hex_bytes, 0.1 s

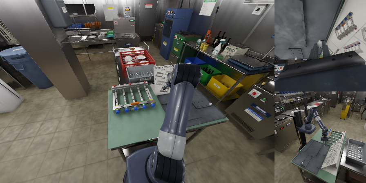R 346 602 638, 34 90 26, -62 0 79, 17. Base. Camera 722, 0 69 72, 100 0 0

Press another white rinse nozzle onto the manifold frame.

8C091B78A7C8807793FFF800800800
